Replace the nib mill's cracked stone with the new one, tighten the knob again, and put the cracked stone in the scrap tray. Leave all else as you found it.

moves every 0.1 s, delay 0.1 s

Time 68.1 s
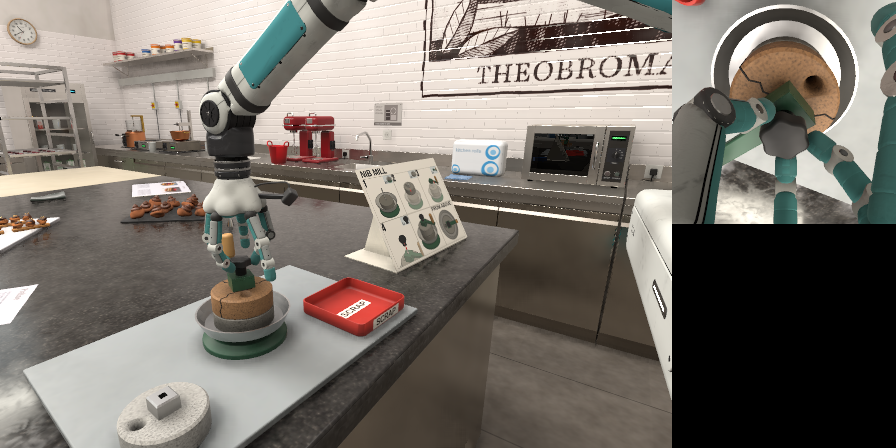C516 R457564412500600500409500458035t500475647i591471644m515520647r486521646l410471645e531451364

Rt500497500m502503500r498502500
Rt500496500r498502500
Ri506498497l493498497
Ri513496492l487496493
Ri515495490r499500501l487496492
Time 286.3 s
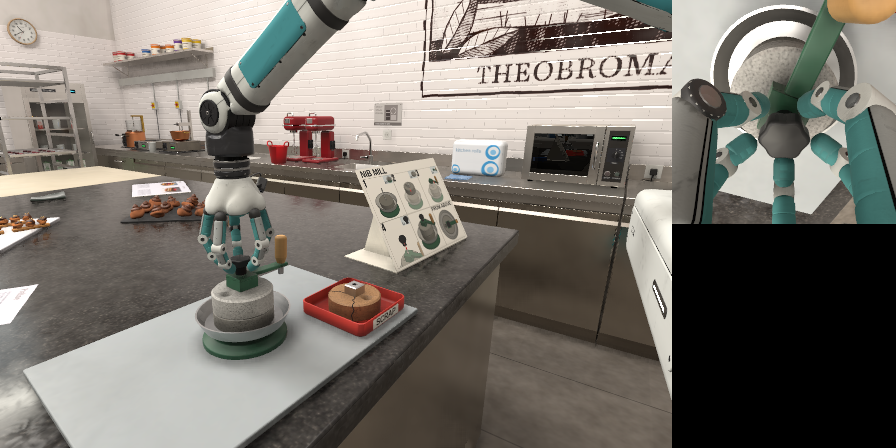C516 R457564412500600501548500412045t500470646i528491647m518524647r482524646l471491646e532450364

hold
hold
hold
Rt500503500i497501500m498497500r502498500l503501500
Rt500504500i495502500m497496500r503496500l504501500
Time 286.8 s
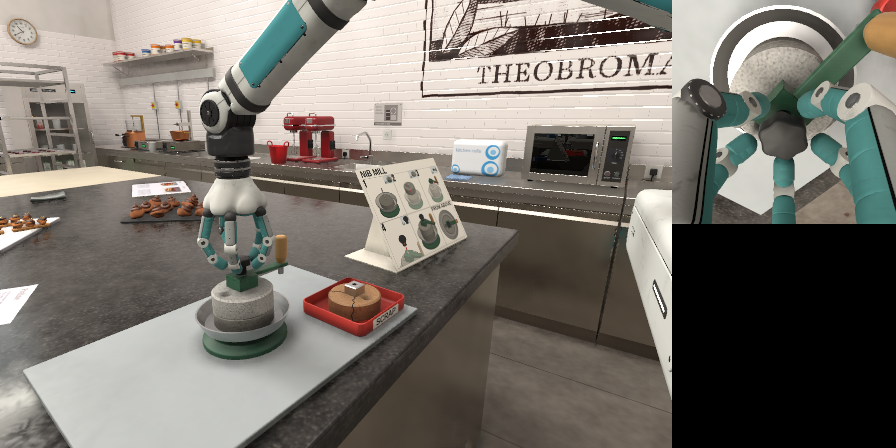C516 R457564412500600501561500421044t500470646i528491647m518524647r482524646l471491646e532450364

Rt500504500i495502500m497496500l504501500
Rt500504500i495502500m497496500r503496500l504501500
Rt500504500i495502500m497496500r503496500l504502500
Rt500504500i495502500m497496500r503496500l504502500
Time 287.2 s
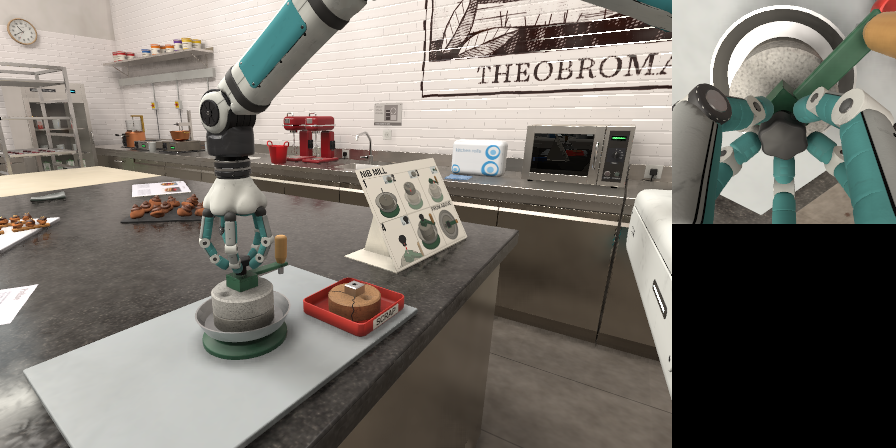C516 R457564412500600501561500421034t500475646i523493647m514520647r485520647l476492647e532450364

Rt500501500i497501499m499498499r501498499l501501499
Rt500505497i491503495m495493495r505493495l508502496
Rt500510495i484505491m491487491r509487492l514505492
Rt500512494i481506489m489484490r511485490l518506491
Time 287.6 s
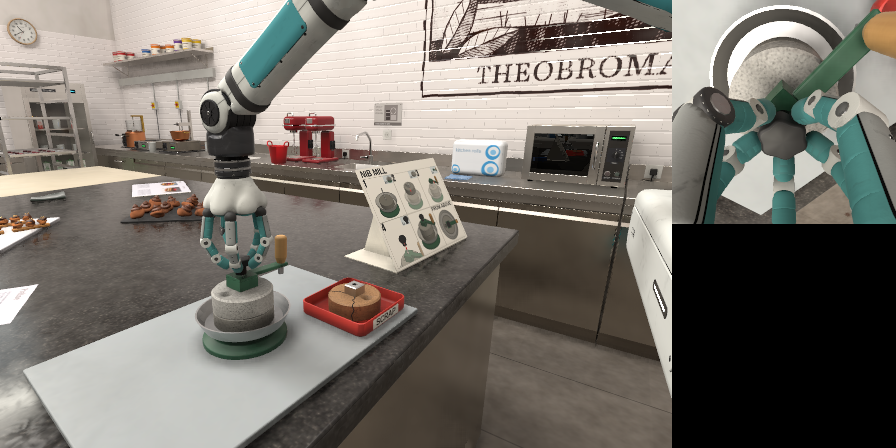C516 R457564412500600501561500421030t500477646i521493647m513518646r486519646l478493646e532450364

Rm489485491
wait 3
R501498500500517500500
R501498500500534501500
R501498500500539501500
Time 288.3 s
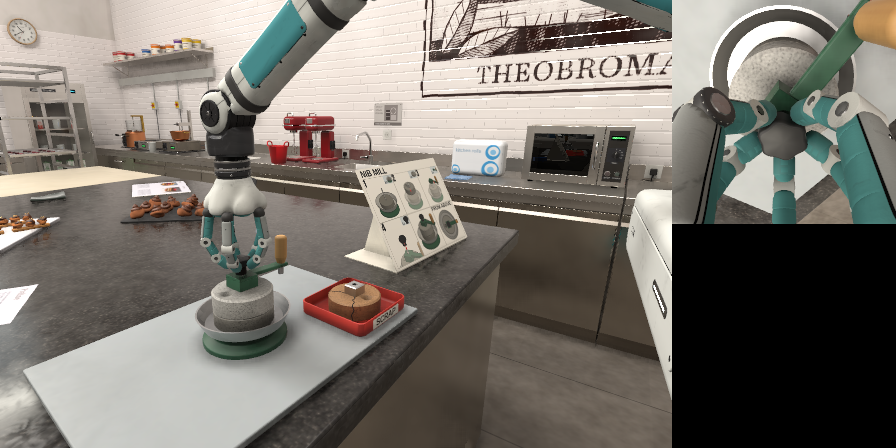C516 R457564412500600501539501408030t500477646i521493647m513518646r487519646l478493646e532450364

R501498501500540500500
R501498501500540500500
R501498500500540501500
R501498500500540501500
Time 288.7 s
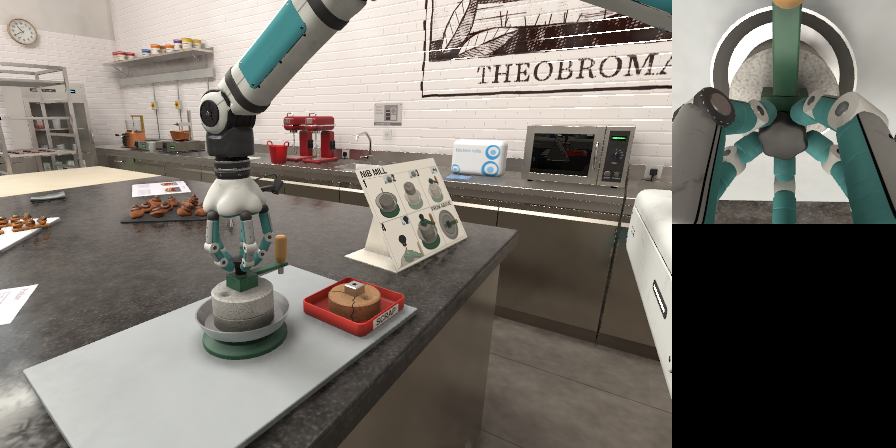C516 R457564412500600501479501402030t500477646i521493647m514518646r487519646l478493646e532450364

R501498501500540500500
R501498501500540500500m488486491l517504491
R502498501500540501500
R502498501500540501500
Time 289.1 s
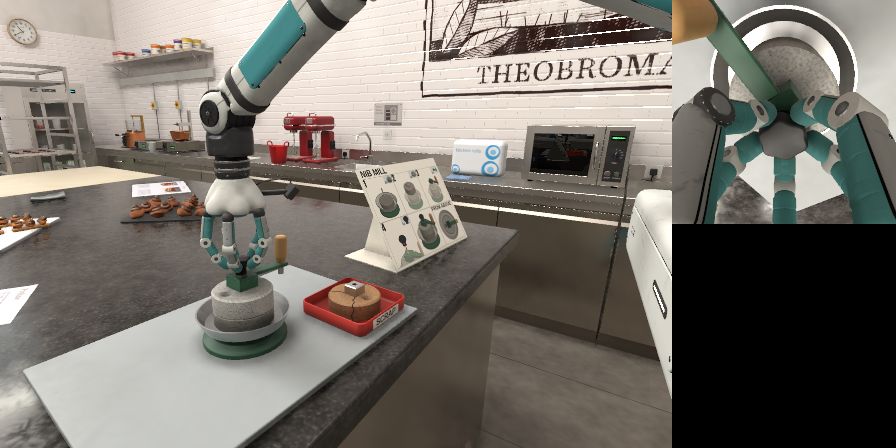C516 R457564412500600500426500432030t500477646i521493647m513518646r487519646l478493646e532450364

R501498501500540500500
R501499501500540500500
R502499501500540501500
R502498501500540501500
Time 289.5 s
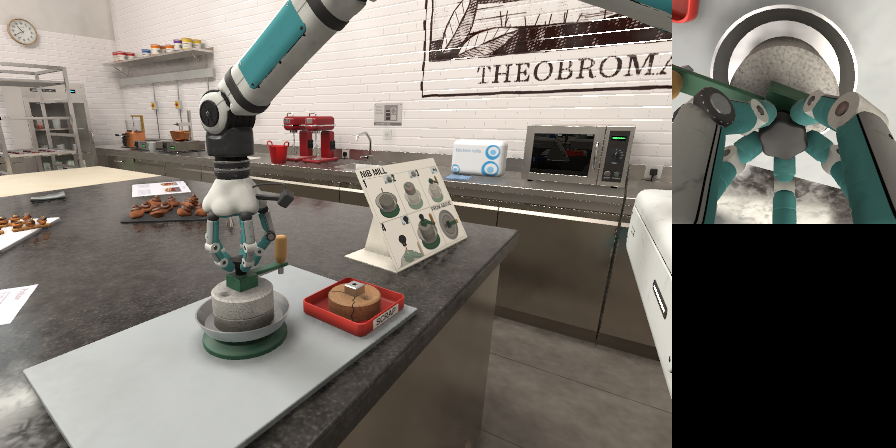C516 R457564412500600500401500487030t500477646i521493647m513518646r487519646l478493646e532451364

R502498501500540500500
R502498501500540500500i482507490r509485491l517504491
R502498501501540500500
R502498501501540500500
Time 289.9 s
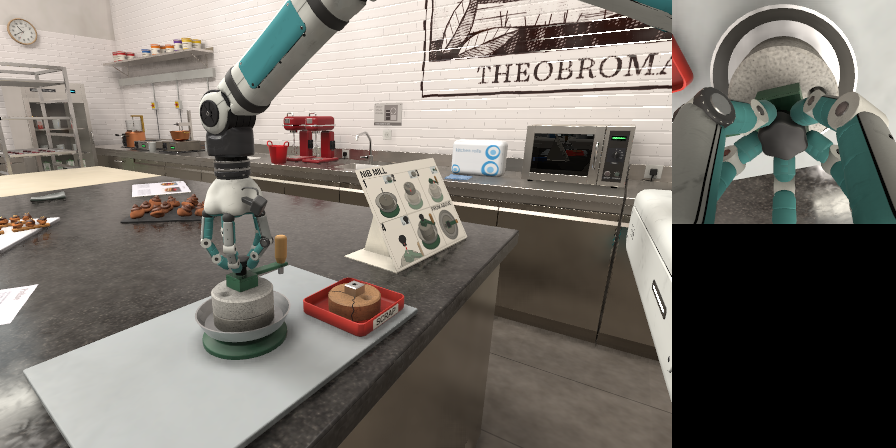C516 R457564412500600501412500547030t500477646i521493647m513518646r487519646l478493646e531451364

R502498501500540501500
R502499501500540501500
R502499501500540500500
R502498501500540500500
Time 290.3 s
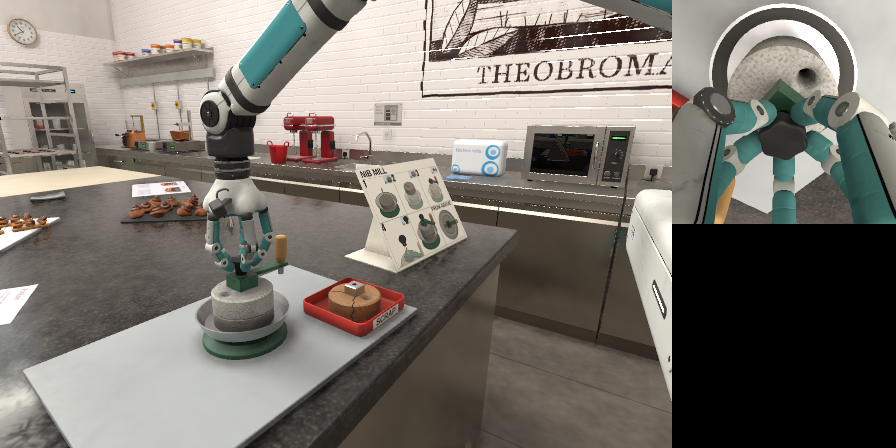C516 R457564412500600500455500589030t500477646i521493647m513518646r486519646l478493646e531451364

R502498501500540500500
R502498500500540501500
R502498500501540501500
R502498500500540500500
